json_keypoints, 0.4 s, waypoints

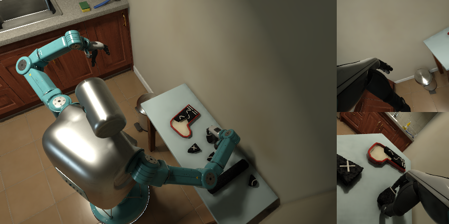R 546 -369 825, 0 0 -100, 48 88 0, 33, tips 15 13 124, 15 78 125, 6 44 71. L 431 368 1130, 0 0 -100, -100 0 0, 96, tips 15 12 123, 21 -106 124, 4 -106 125. Base. Camera -112 -418 2055, 45 25 -86, 58 -82 6
{"right": {"points": [545.7, -369.1, 945.4, 533.1, -392.5, 825.4, 558.7, -346.0, 825.3], "thumb": [15.1, 13.0, 124.3], "index": [14.9, 78.5, 125.2], "middle": [6.3, 43.7, 70.6]}, "left": {"points": [431.0, 368.2, 1249.9, 372.9, 368.2, 1129.9, 488.9, 368.3, 1129.8], "thumb": [15.2, 12.0, 123.1], "index": [21.2, -105.7, 124.2], "middle": [4.1, -106.2, 125.3]}, "base": [0.0, 0.0, 0.000]}

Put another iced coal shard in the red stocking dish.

{"right": {"points": [545.7, -369.1, 951.4, 536.6, -385.9, 831.4, 555.3, -352.7, 831.4], "thumb": [16.1, 27.9, 122.3], "index": [16.1, 64.8, 123.4], "middle": [6.3, 43.8, 66.4]}, "left": {"points": [431.0, 368.1, 1249.7, 373.0, 368.1, 1129.7, 489.0, 368.2, 1129.7]}, "base": [0.3, 0.4, 0.000]}
